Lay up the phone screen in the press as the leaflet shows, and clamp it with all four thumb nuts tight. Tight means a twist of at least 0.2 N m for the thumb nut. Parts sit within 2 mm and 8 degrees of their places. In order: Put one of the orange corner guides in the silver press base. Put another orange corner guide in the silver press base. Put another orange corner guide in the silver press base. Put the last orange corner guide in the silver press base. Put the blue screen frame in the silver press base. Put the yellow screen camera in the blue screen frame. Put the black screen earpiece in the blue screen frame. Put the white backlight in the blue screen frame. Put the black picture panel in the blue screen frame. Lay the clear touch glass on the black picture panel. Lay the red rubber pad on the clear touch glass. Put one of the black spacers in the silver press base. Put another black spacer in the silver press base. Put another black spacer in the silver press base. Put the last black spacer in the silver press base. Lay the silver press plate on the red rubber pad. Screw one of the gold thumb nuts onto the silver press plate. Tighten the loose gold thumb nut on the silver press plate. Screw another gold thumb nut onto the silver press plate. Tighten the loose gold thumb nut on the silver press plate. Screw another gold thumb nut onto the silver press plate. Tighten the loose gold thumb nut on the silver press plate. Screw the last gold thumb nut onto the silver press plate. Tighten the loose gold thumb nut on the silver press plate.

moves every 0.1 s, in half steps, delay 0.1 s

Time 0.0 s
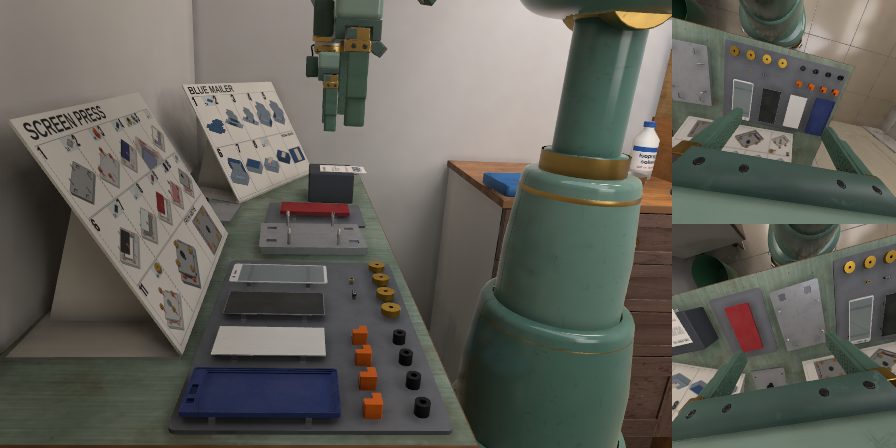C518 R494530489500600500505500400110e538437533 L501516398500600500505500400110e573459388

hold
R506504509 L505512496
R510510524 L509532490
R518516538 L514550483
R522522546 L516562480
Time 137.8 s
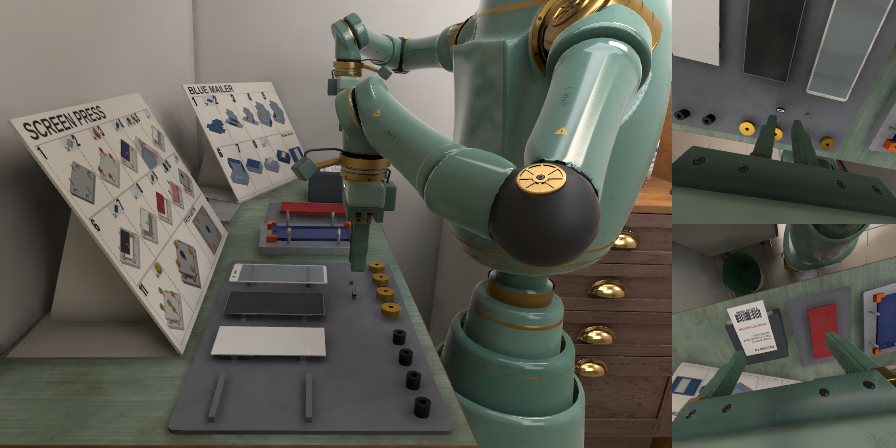C518 R504541546500600500505500400110e542495608 L508571417500600500495500600022e544531357

L501530498e519524508
L502528501e514520507
L500522500e511514505
L500514500e507510504
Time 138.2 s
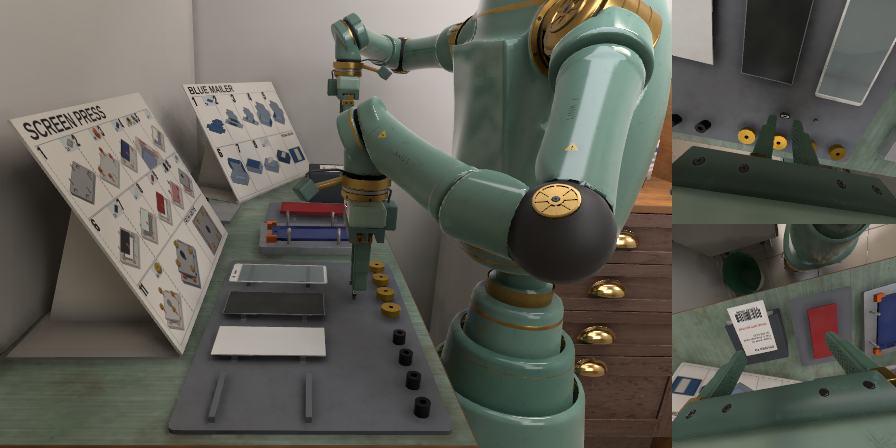C518 R503541546500600500505500400110e542495608 L508578417500600500495500600022e549535358

hold
hold
hold
L502502501
L502504501500500500503
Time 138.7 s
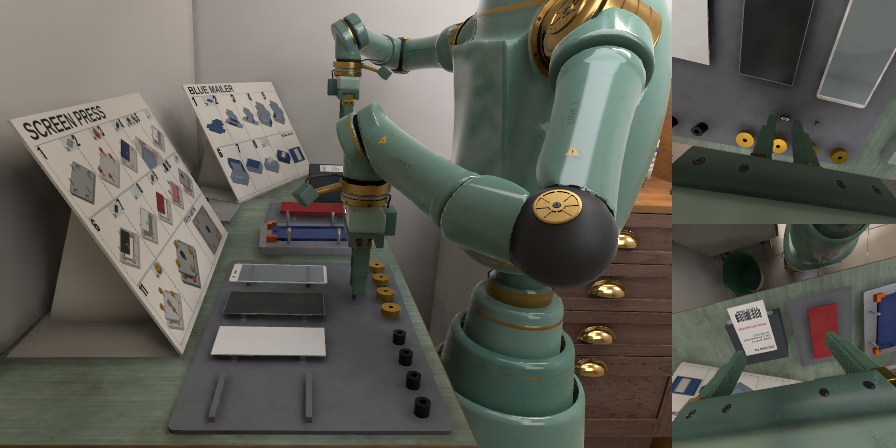C518 R503541546500600500505500400110e541495608 L508579417500600500495500600022e549536359

L502504501
L502504501500498500497
hold
L503502499
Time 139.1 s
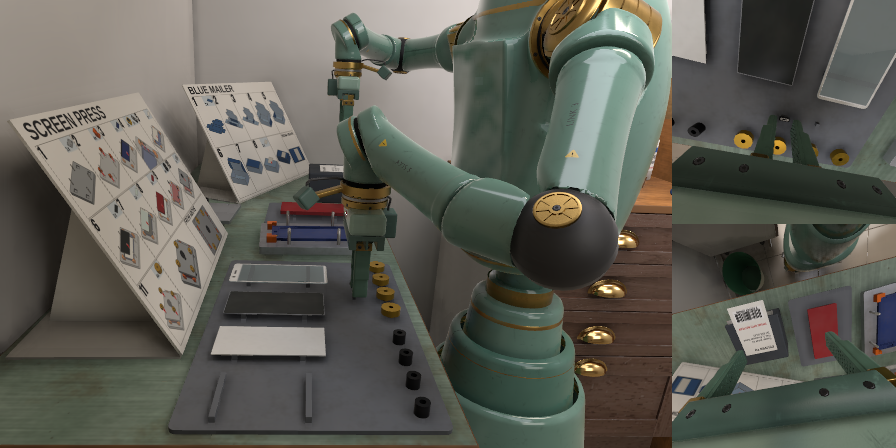C518 R503541546500600500505500400110e541495608 L508580417500600500494500600021e550537359

hold
L501502498
hold
L500500500500500500503
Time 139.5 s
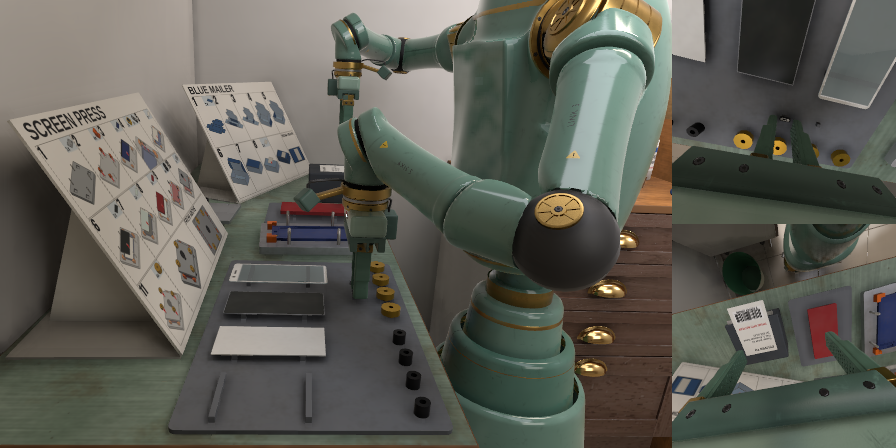C518 R503541546500600500505500400110e542495608 L509580417500600500494500600021e550537359

hold
L500498500500500500497
hold
hold
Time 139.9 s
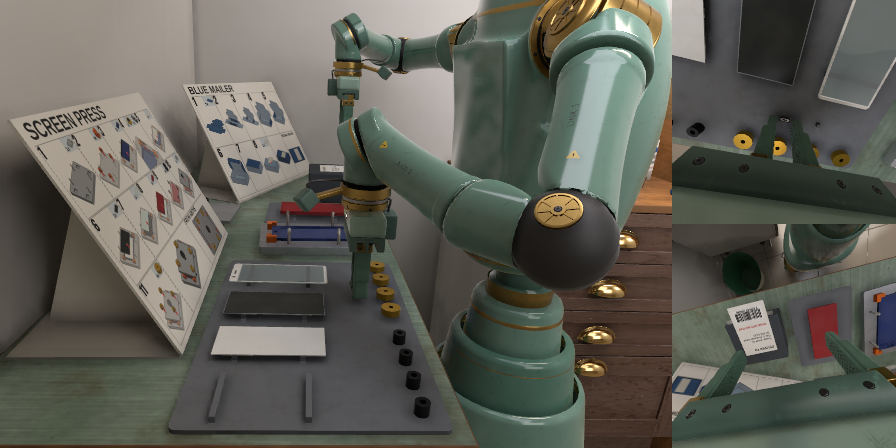C518 R503541546500600500505500400110e541495608 L509580417500600500494500600021e550537359

hold
L501502498
hold
L500500500500500500503
hold
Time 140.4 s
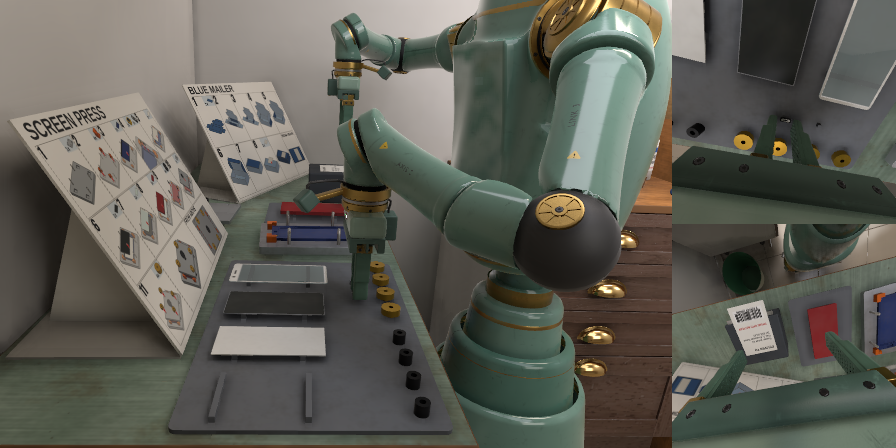C518 R503541546500600500505500400110e541495608 L509581417500600500494500600021e550537359

L502500501500500500497
hold
L500500500500500500497
hold
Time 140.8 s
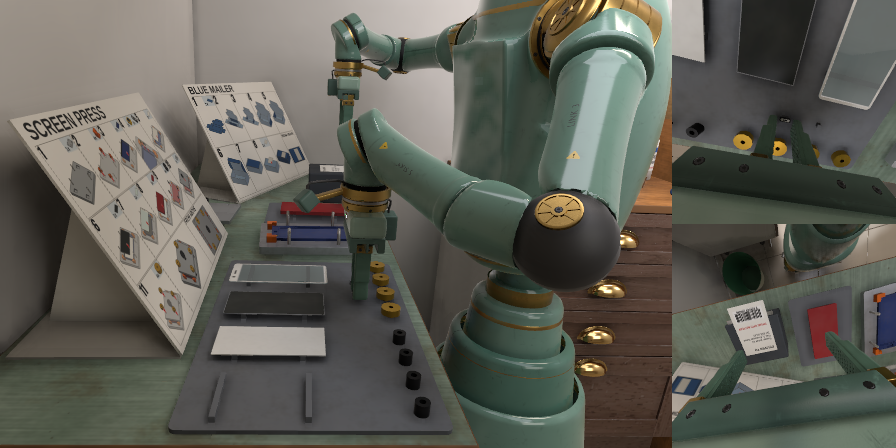C518 R503541546500600500505500400110e541495608 L509581417500600500494500600018e550537359

hold
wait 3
L500498500500500500504
hold
L500498500500500500497
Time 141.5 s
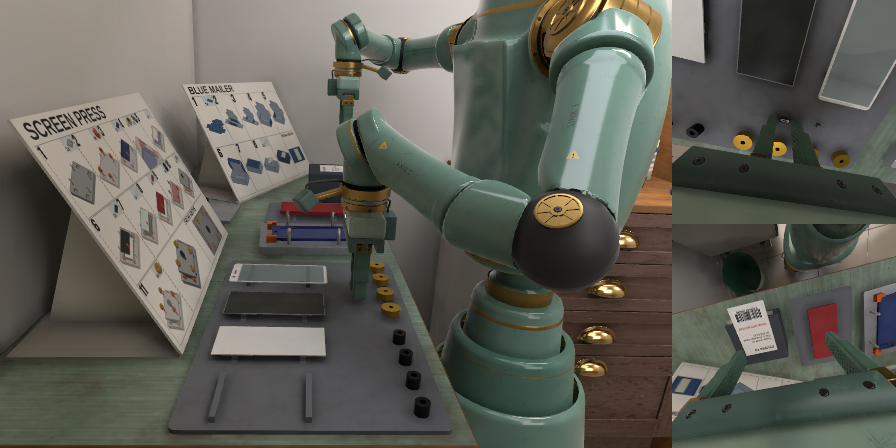C518 R503541546500600500505500400110e541495608 L508581417500600500494500600022e550537359

hold
hold
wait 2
L503500499500500500497
L503500499500500500496
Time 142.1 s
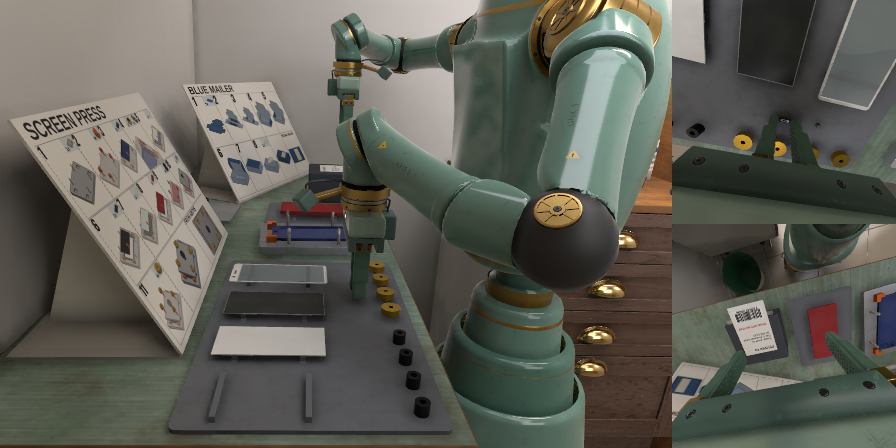C518 R503541546500600500505500400110e541495608 L508580417500600500494500600019e550537359

hold
L500498500500500500497
hold
L500500500500500500496
L500500500502500501509
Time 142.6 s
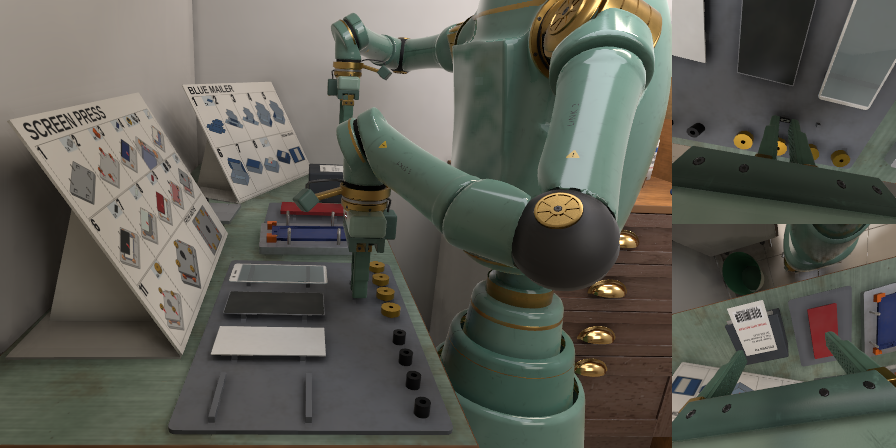C518 R503541546500600500505500400110e541495608 L508580417500600500494500600014e550537359

hold
L502500501500500500500
L502500501
hold
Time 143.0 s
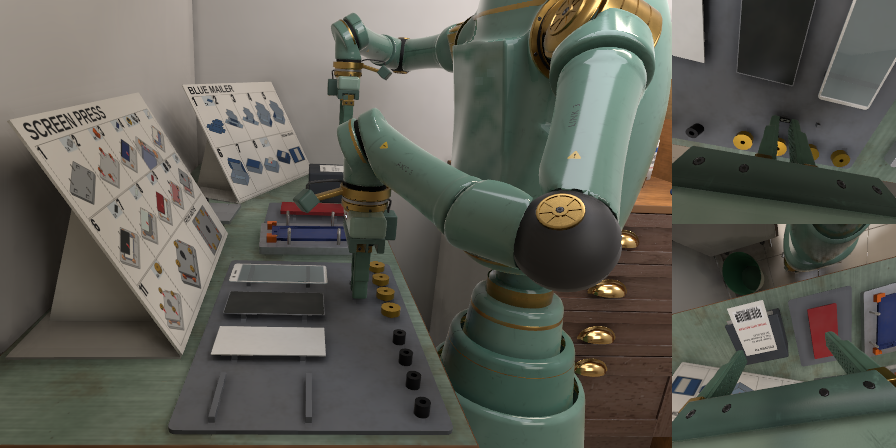C518 R503541546500600500505500400110e541495608 L508581417500600500494500600015e550537359

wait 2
L500484500
L500470500
L502456501
L500450507
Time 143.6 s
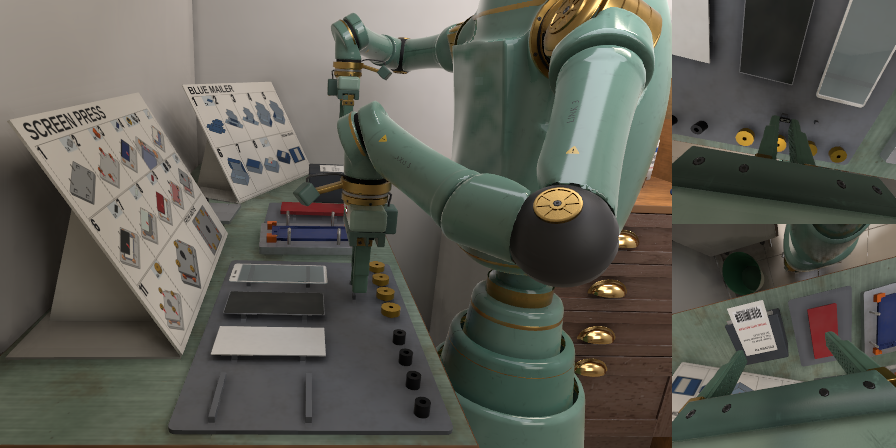C518 R503541546500600500505500400110e541495608 L508577417500600500494500600015e549535358

L486454524
L473464544
L466480557
L465494563500498500500e443512556
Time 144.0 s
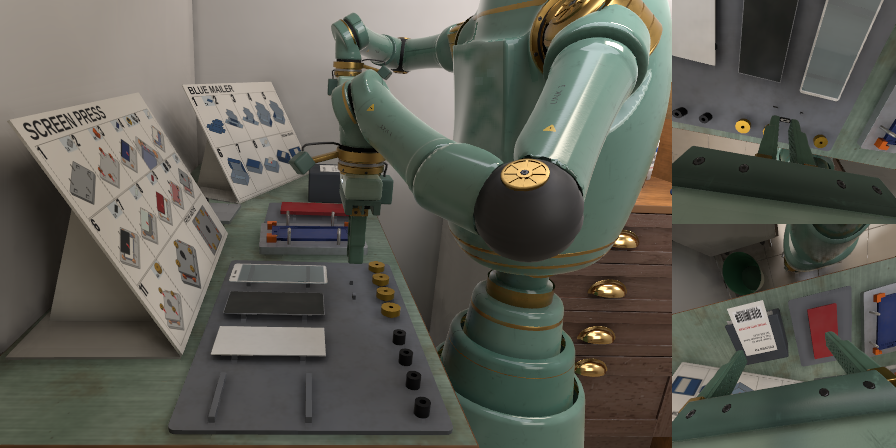C518 R504541546500600500505500400110e541495608 L506568422500600500494500600015e539530360

L462500566
L459500569502498501500
L457500570502498501500
L457500567
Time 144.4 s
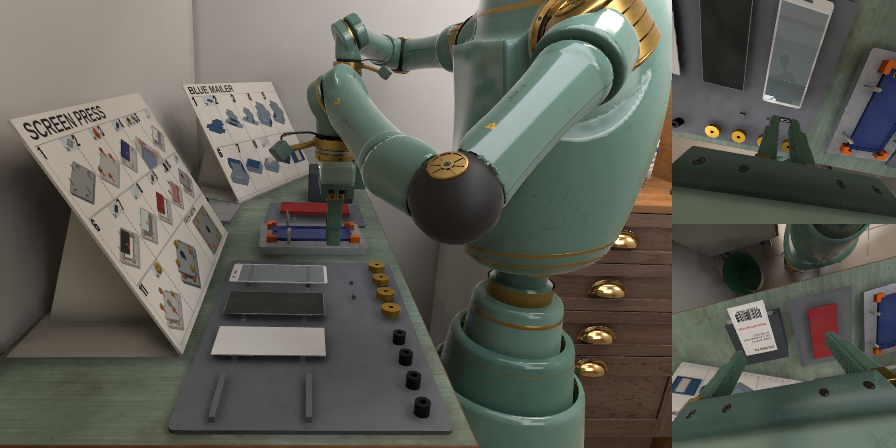C518 R503541546500600500505500400110e541495608 L497567436501600500493500600015e526531373

L460500567501498503500
L462500566e467506570
L460498570502498501500e471506575
L456498572502498501500e473502579
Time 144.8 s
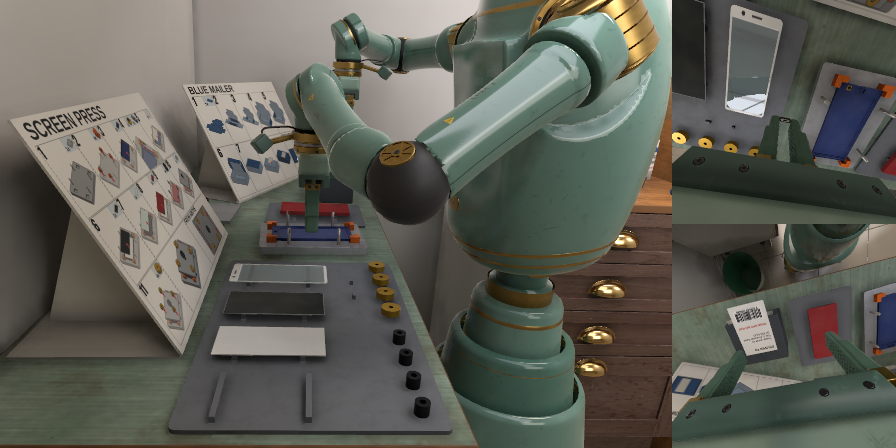C518 R503541546500600501505500400110e541495608 L488568451501600500492500600015e517532388

L457498570e478500579
L459498569501498503500
L459502564
L462508556502498501500
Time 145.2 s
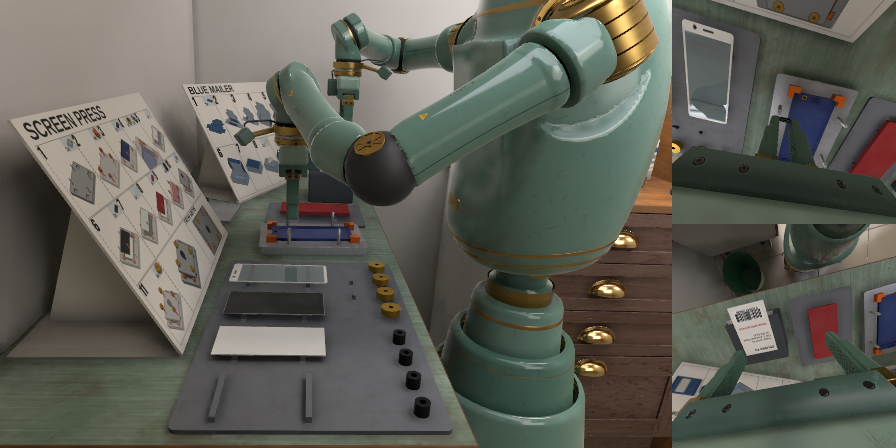C518 R503541546500600500505500400110e541495608 L479567467501600499490501600015e512531405

L474520538
L488530521
L496532509
L497530501
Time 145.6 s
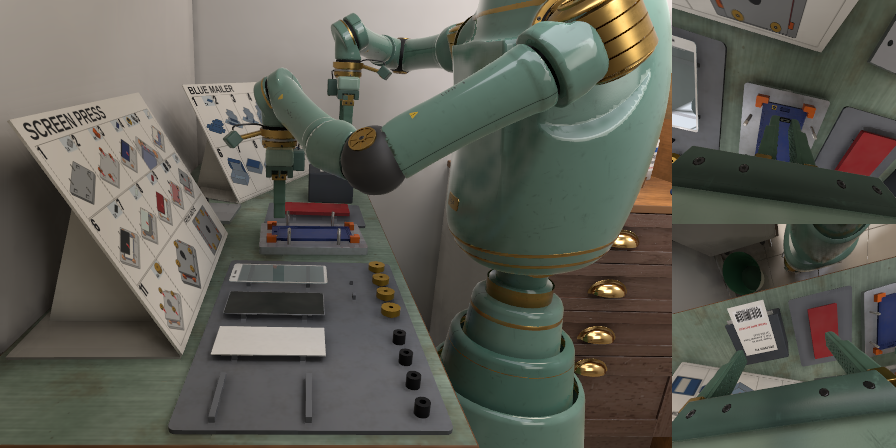C518 R503541547500600500505500400110e541495608 L473571476501600500490500599015e512532417

L499524497
L501514498
L501506498
hold
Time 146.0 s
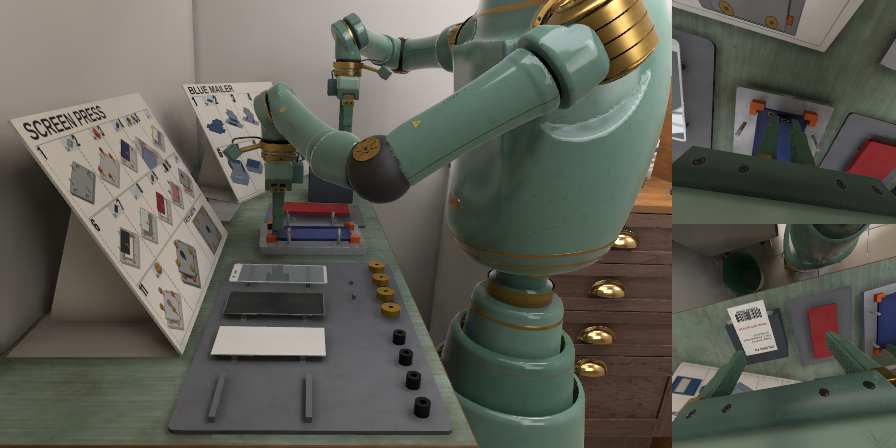C518 R503541546500600500505500400110e542495608 L473577476501600500490500599015e513534418

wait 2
L501500498
hold
L503502499
L503502499
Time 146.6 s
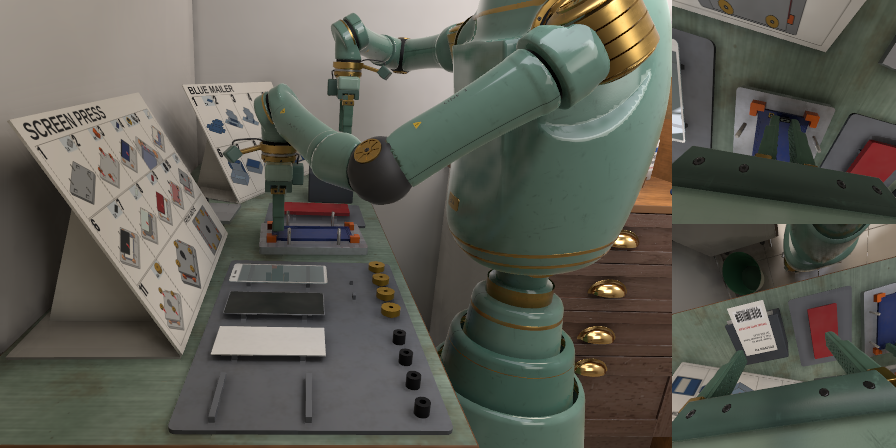C518 R503541546500600500505500400110e542495608 L473577476501600500490500599015e514535417

L501502498
L501500498500498500500
L501500498
hold
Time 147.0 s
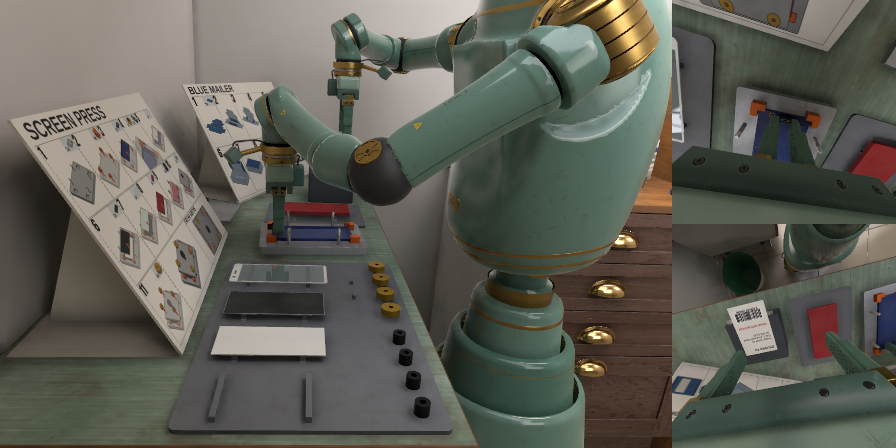C518 R503541546500600500505500400110e542495608 L473578475501600500489500599015e514535417

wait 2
L500502500
hold
L503502499
L504502498
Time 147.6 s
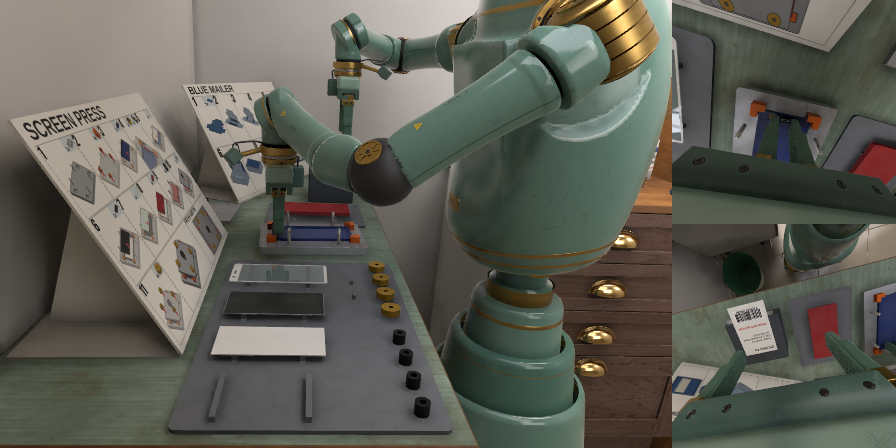C518 R503541546500600500505500400110e541495608 L473578475501600500489500599015e514535417

L501504498
L501502498
L500502500
hold
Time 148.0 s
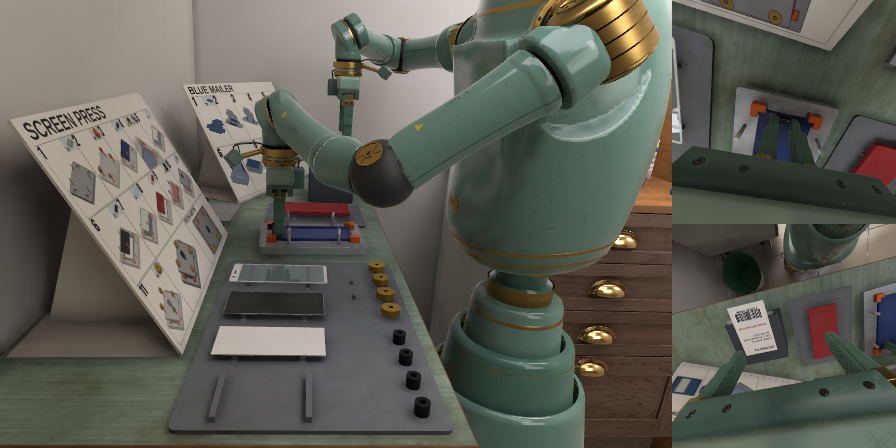C518 R503541546500600500505500400110e542495608 L473579475501600500489500599015e514536417

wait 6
L502504501
hold
hold
L501504503500500500500
hold
hold
hold
hold
hold
L499504502
L498504503
hold
hold
hold
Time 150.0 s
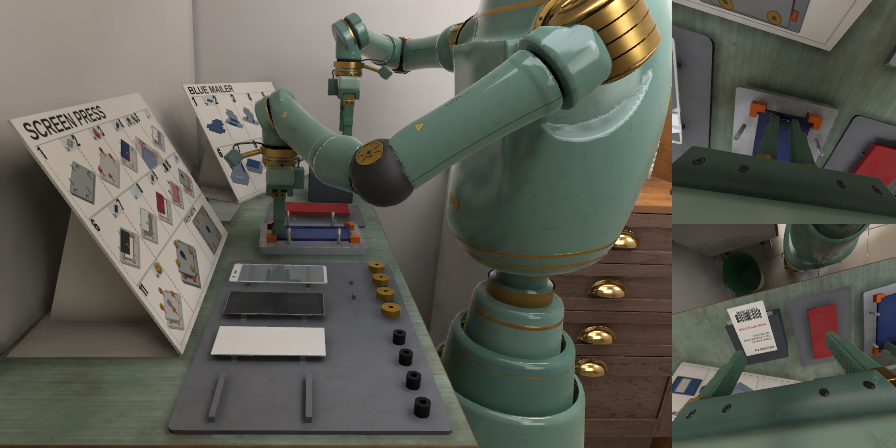C518 R504541546500600500505500400110e542495608 L473579475500600500489500599015e514535417

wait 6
L499504504
hold
hold
L501502503
Le505508503
hold
hold
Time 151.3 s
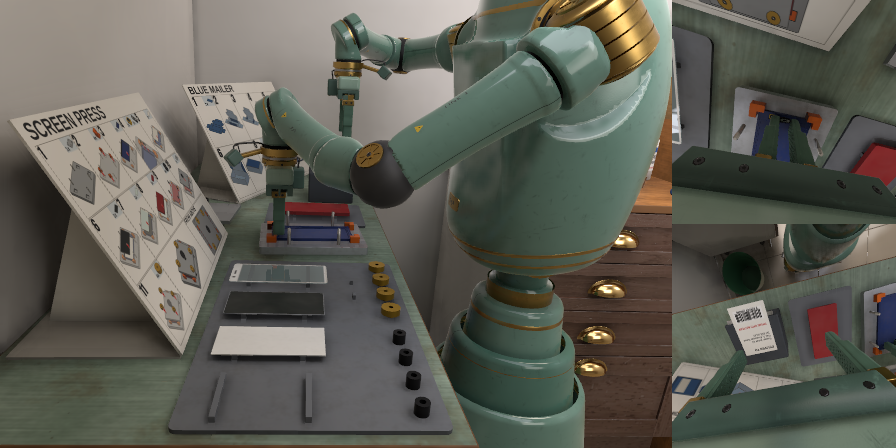C518 R503541546500600500505500400110e541495608 L473579475500600500489500599015e515536418

hold
hold
L502502501500500500514
L502502501500500500504
hold
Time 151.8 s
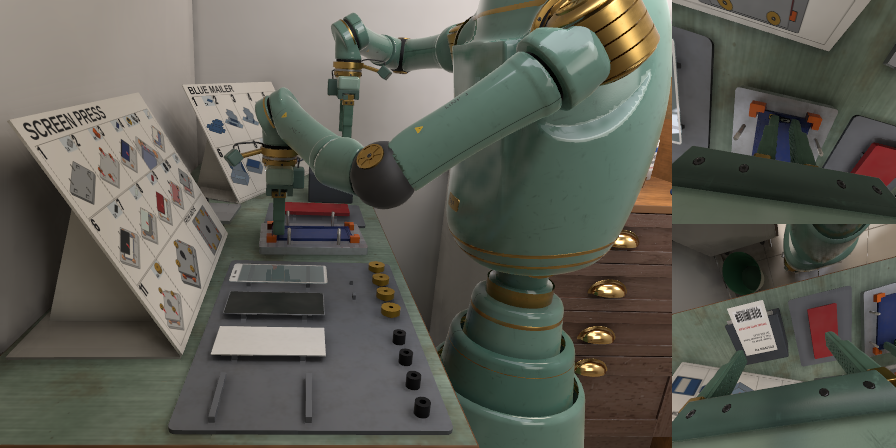C518 R504541546500600500505500400110e541495608 L473579475500600500489500599028e515536418

hold
L500502500
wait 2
L501488498
L501470496500500500512
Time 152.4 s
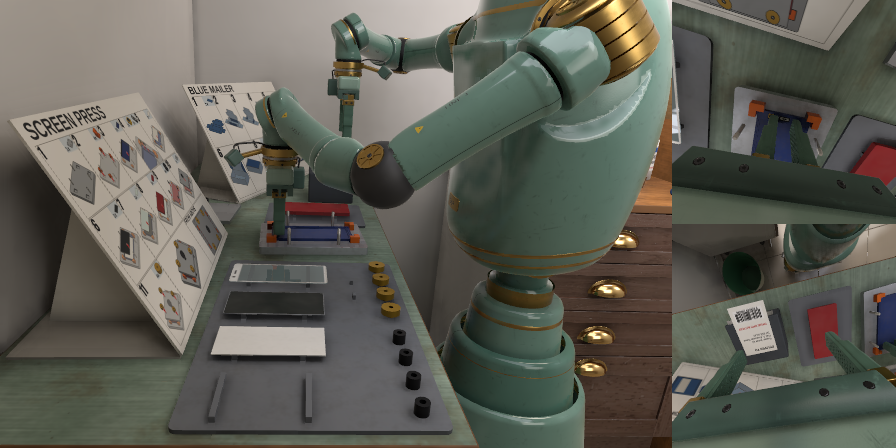C518 R504541546500600500505500400110e541495608 L473579476500600500489500599019e515536418

L504442483
L506428466500500500513
L507450440500502500500
L508482416498502499506
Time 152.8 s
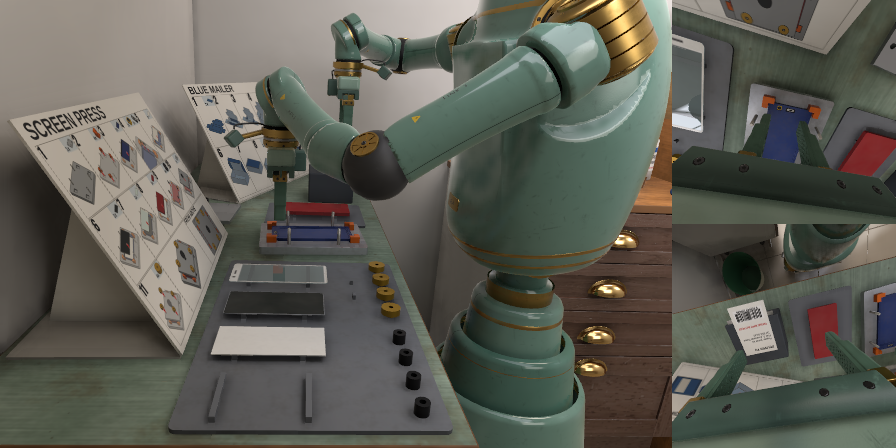C518 R503541547500600500505500400110e541495608 L474568472500600500489500599037e511531412

L510498403499502497500e520504417
L508500399501502498506e529508418
L509500400e530506419
L511502401498502499506e533502423
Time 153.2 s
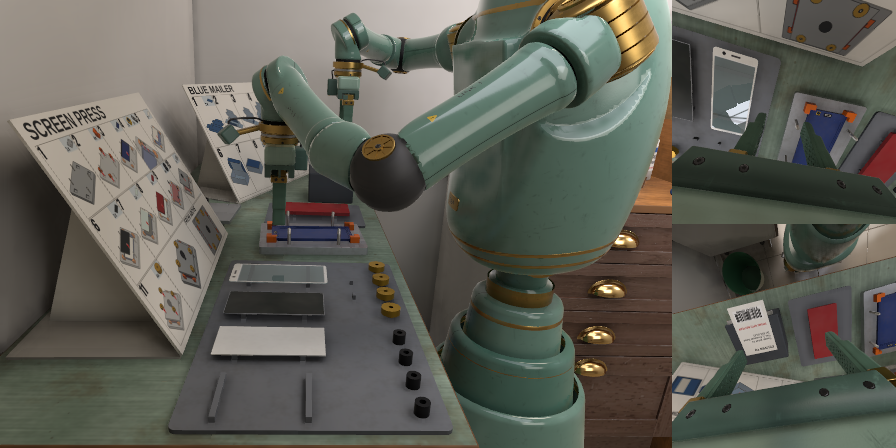C518 R503541546500600500505500400110e542494608 L475566452500600501490499600049e514531395

L509502400e536500428
L507502401498502499506
L508502402498504499500
L510502403498504499506
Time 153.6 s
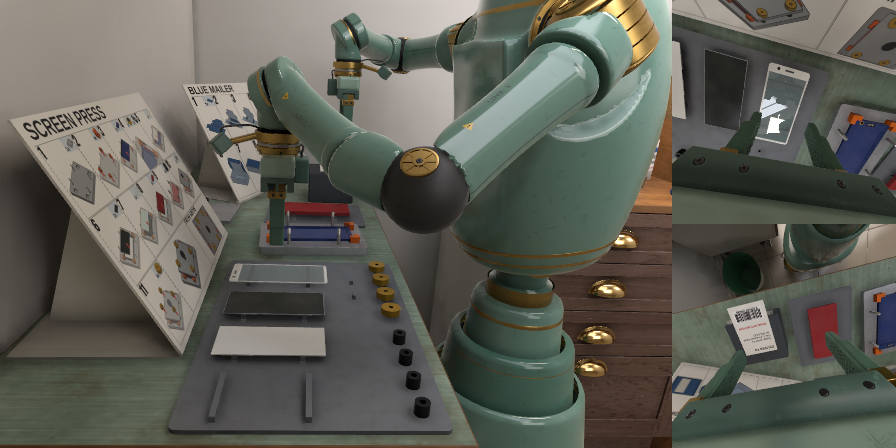C518 R503541546500600500505500400110e542495608 L477566431500600501492499600061e523532378

L511502401e550500444
L512502404500500500506e551502450
L512502404500502500500e551498453
L511504406500502500503e550496459
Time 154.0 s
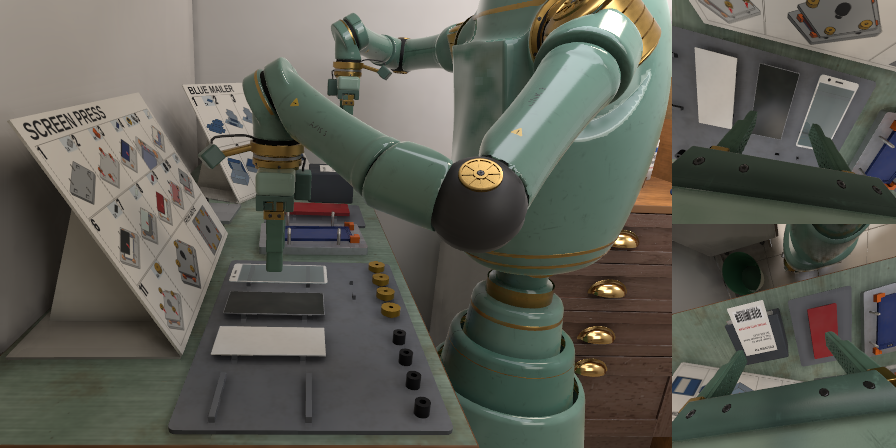C518 R503541546500600500505500400110e542495608 L479566410500600501493499600073e533532366

L509510405e547500466
L508520409498500499500e545506477
L504536430
L503546456
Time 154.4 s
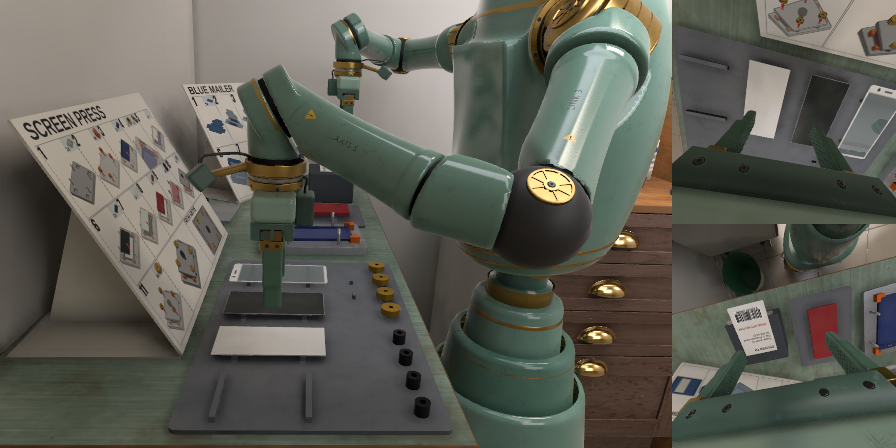C518 R503541546500600500505500400110e542495608 L481569389500600501495499600076e544532358

L503542478
L500528493
L500514500
hold
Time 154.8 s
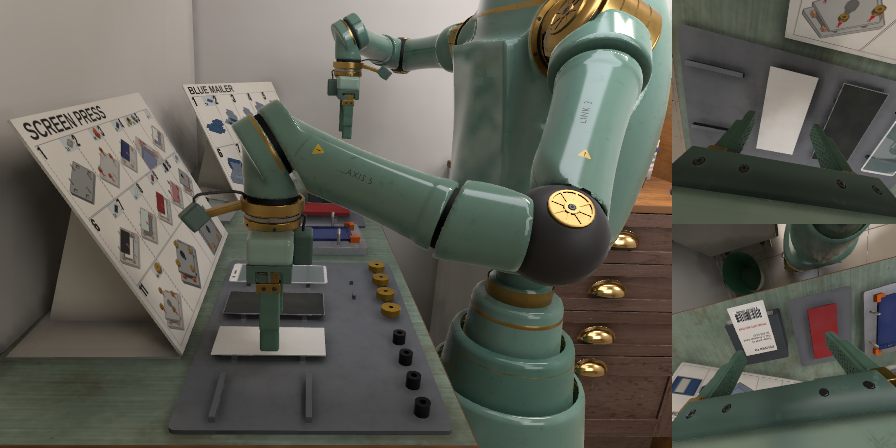C518 R503541546500600500505500400110e542495608 L481577383501600501495500600076e548536359

hold
hold
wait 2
L499498502
hold
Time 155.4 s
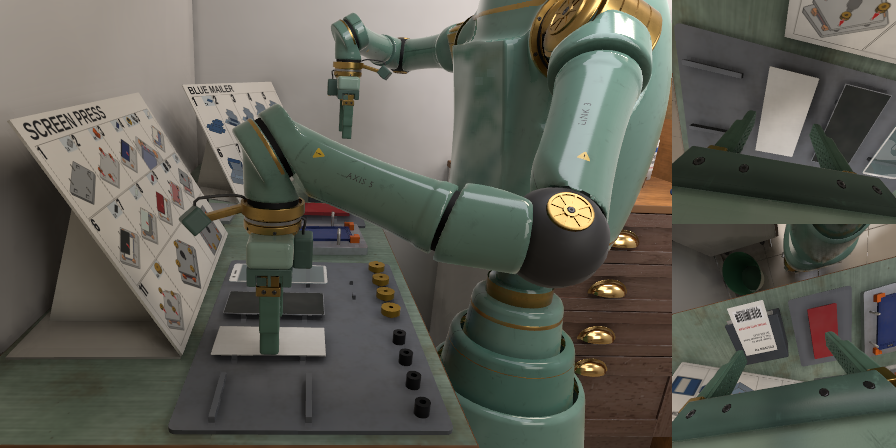C518 R503541546500600500505500400110e541495608 L481578383500600500495500600076e548536360

hold
hold
L501504498500500500497
L501512498500500500509
L501516498500500500497
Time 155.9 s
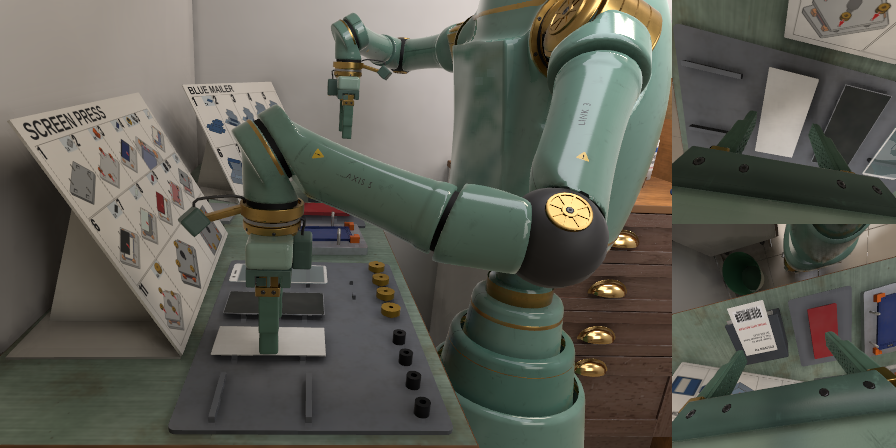C518 R503541546500600500505500400110e541495608 L481579383500600500494500600073e548537360

L501514498
L501508498
hold
hold
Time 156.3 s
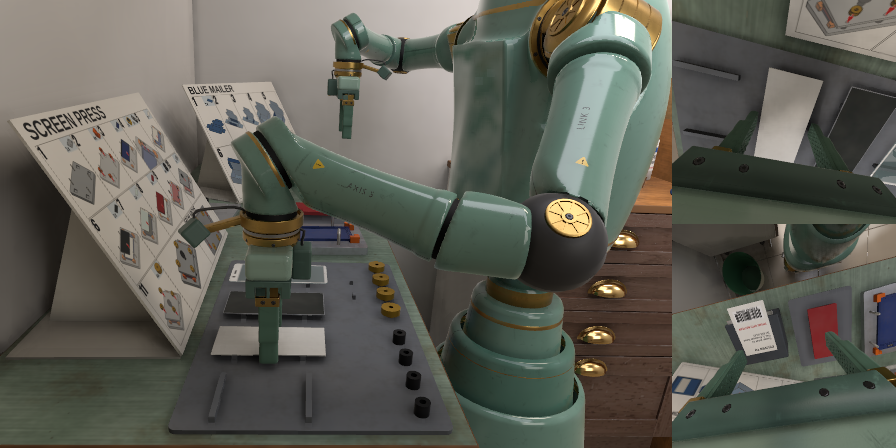C518 R503541546500600500505500400110e541495608 L481581383500600500495500600070e549538361

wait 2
L501498498500500500497
L501498498500500500496
L500500500500500500497
hold
L502498501500500500497
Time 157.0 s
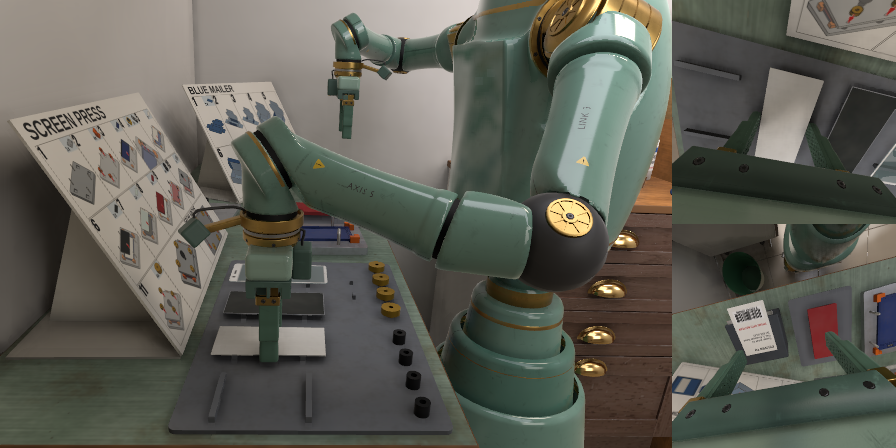C518 R503541546500600500505500400110e542495608 L481581382500600500495500600064e549538361

L502498501
L500500500500500500497
L500500500
hold
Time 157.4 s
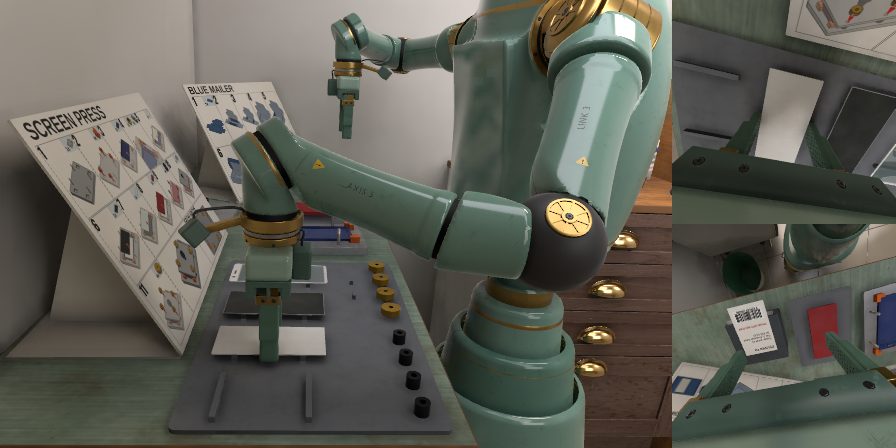C518 R503541546500600500505500400110e542495608 L481581383501600500494500600061e549538361

L500498500500500500496
L500498500500500500508
hold
L503500499
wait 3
L500490500
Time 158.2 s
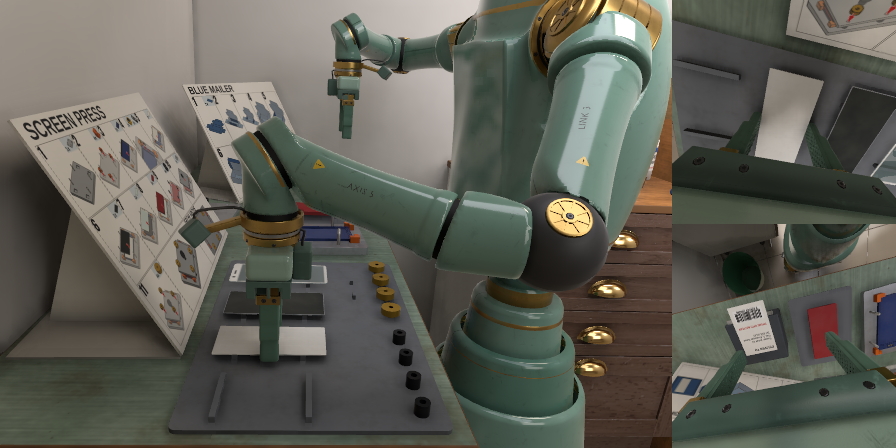C518 R503541546500600500505500400110e542495608 L481581382501600500494500600062e549538361

L501478503
L502456518
L505440539
L506444562500500500500
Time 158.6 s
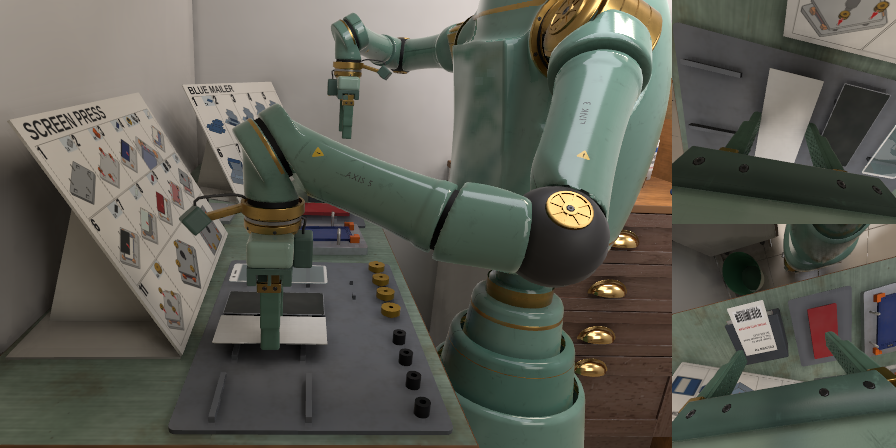C518 R503541546500600500505500400110e541495608 L481576384500600500494500600062e547535359

L507460582e462486510
L507478589e460498524
L508492592501498498500e461504529
L510500596
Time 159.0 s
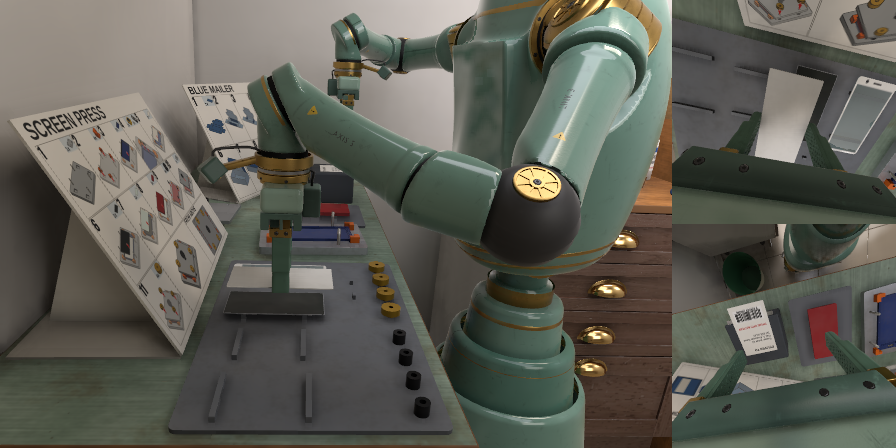C518 R503541546500600500505500400110e541495608 L482567400500600500494500600062e540532361

L511502599502498501500
L509502598502498501500
L508500599e456508555
L511498599500498500500e455506559
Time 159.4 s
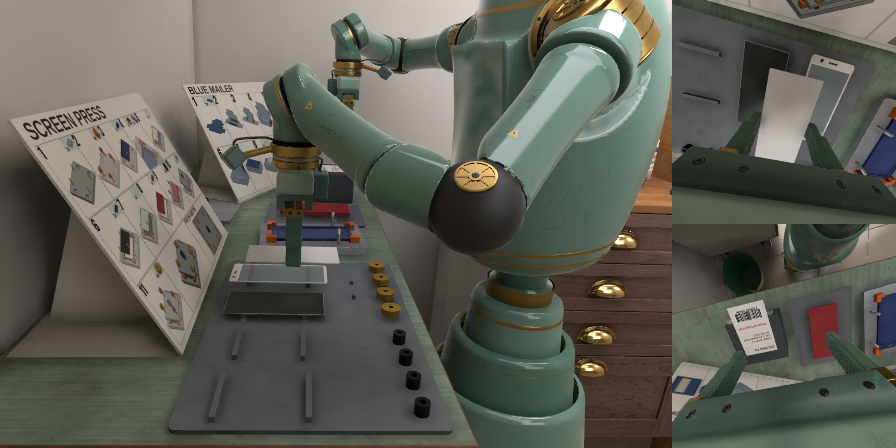C518 R503541546500600500505500400110e541495608 L484568421500600500493500600062e530532369

L512498597e457502560
L512496597502498501500e459500564
L509496598e461500568
L507498597503498499500e465500573
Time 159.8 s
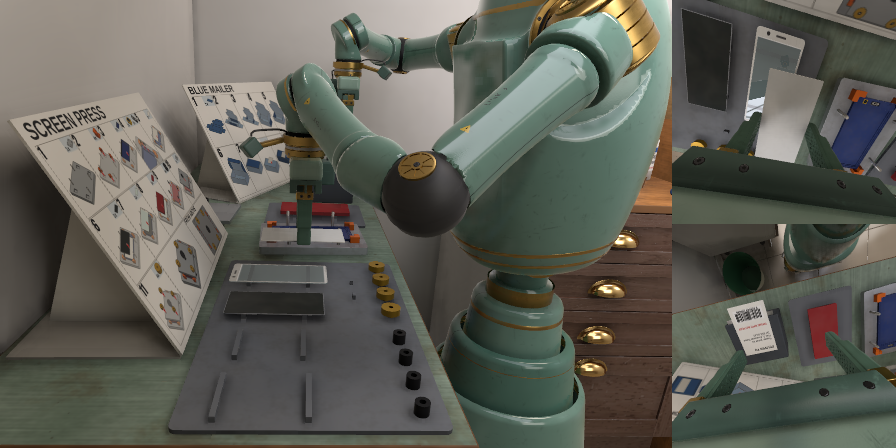C518 R503541546500600500505500400110e541495608 L487568443500600500491500600062e521533383

L508500592e471500575
L508500588500498500500e477502574
L508502585
L507514572
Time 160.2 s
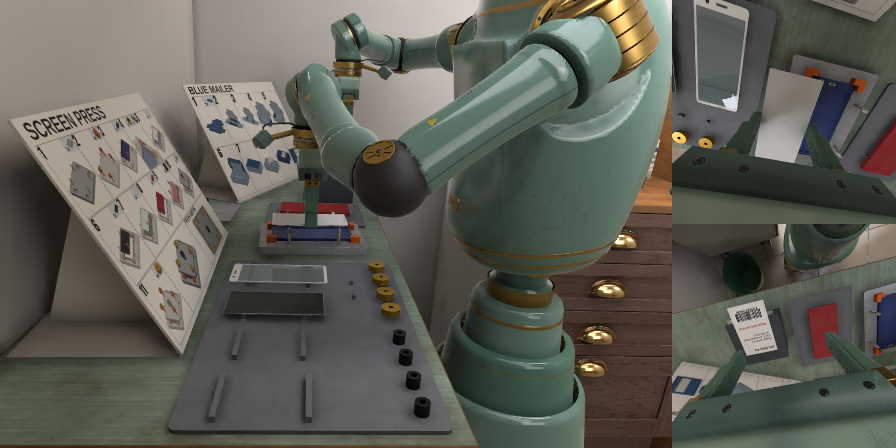C518 R503541546500600500505500400110e541495608 L488568463501600500490500599062e514533399

L505524557
L505530535
L503532517
L499524504
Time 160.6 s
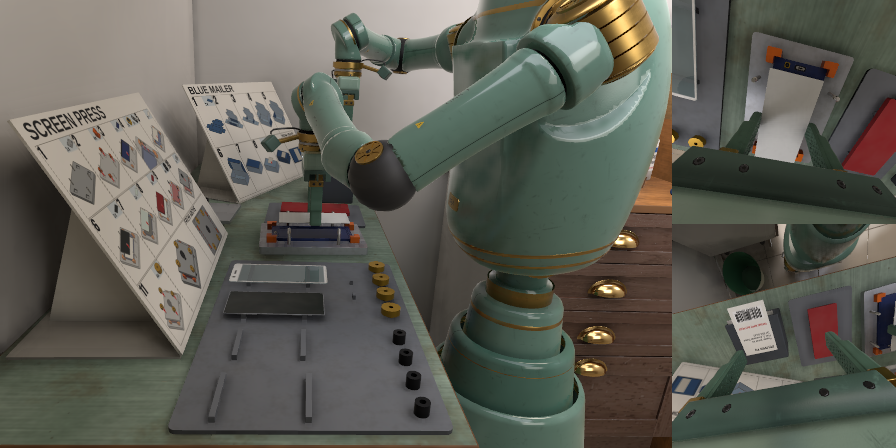C518 R503541546500600500505500400110e541495608 L490572476501600499489501599062e514536411

L499514502
L500508500
hold
hold
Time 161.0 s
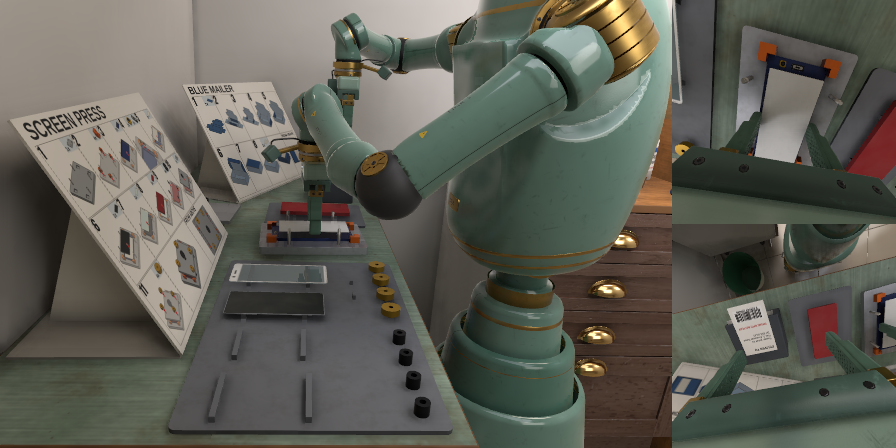C518 R503541546500600500505500400110e541495608 L490576477501600500489500599062e516538412

hold
hold
hold
L501498498
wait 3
L500502500500498500500
L502504501
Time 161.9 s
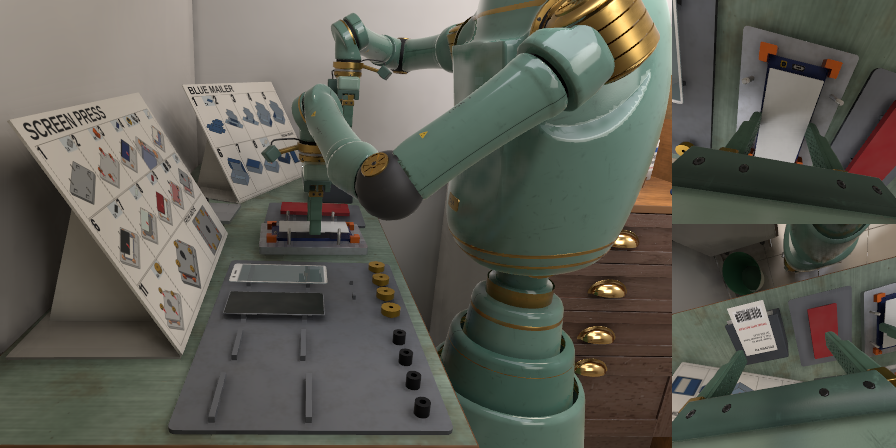C518 R503541546500600500505500400110e541495608 L490576477501600500490500599062e516538412

L502504501
L503504502
hold
L503502499
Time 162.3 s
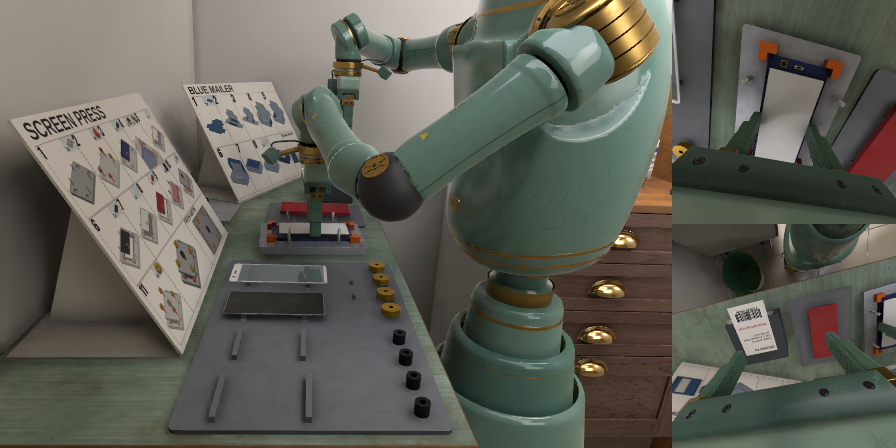C518 R503541546500600500505500400110e541495608 L490577477501600500489500599062e517539412

Le506506502
hold
hold
L497500501
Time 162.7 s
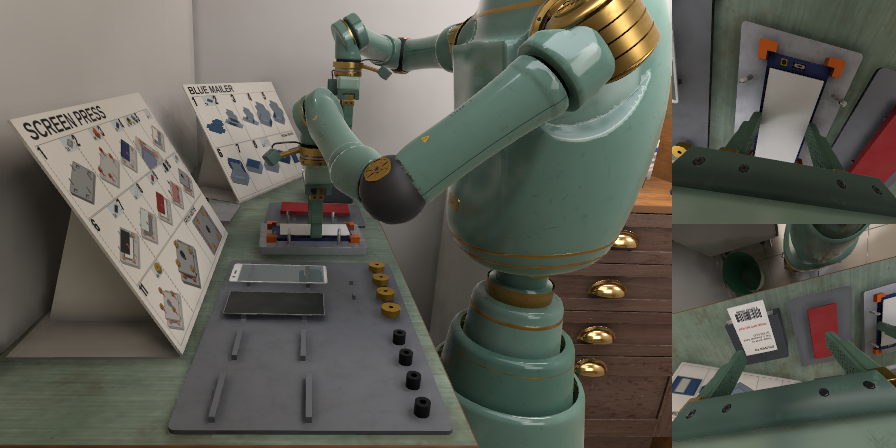C518 R503541546500600500505500400110e541495608 L490578477501600500489500599062e518540413

hold
L499500502502498501500
L500498500
hold
